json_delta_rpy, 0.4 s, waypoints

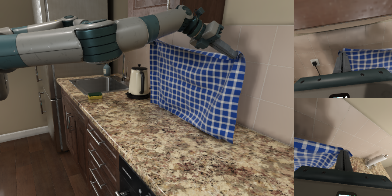R 893 -596 1309, 80 -38 -47, -20 -90 38, 2. L 872 -57 1327, 100 -1 -10, -1 -100 0, 2. Camera 174 -1052 1373, 54 78 -32, 83 -56 4

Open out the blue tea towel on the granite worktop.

{"right": {"position": {"x": -116.0, "y": 0.9, "z": -118.0}, "rotation": {"roll": -0.8, "pitch": 12.7, "yaw": -3.7}, "grip": 0.00}, "left": {"position": {"x": -114.5, "y": -0.1, "z": -131.5}, "rotation": {"roll": -0.3, "pitch": 7.1, "yaw": 0.5}, "grip": 0.00}}
